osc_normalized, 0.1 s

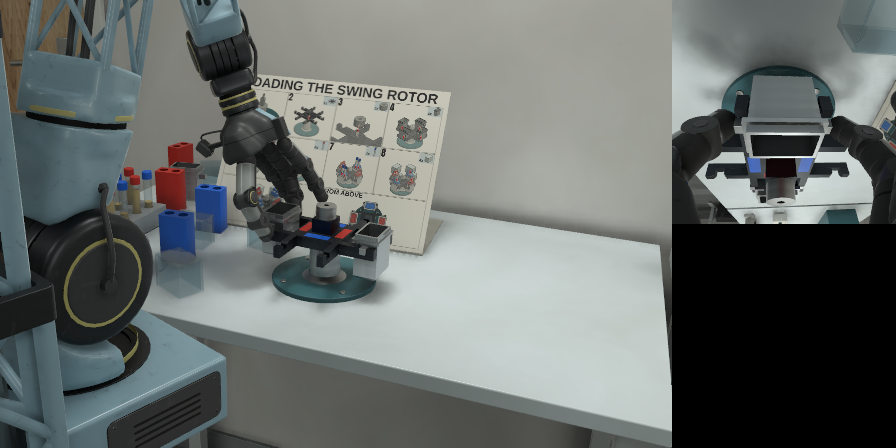R 509 145 97, 16 -32 -93, 95 31 5, 79, tips 0 -53 176, 30 98 176, 0 50 178, -30 96 176. Base. Camera -278 -663 514, 70 61 -36, 67 -74 3

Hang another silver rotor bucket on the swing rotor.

[-0.001, -0.001, -0.011, 0.000, 0.000, 0.000, 0.16, 0.000, 0.000, 0.000, 0.000, 0.000, 0.000, 0.000, 0.000, 0.000, 0.000, 0.000, 0.000, 0.000, 0.000, 0.000]
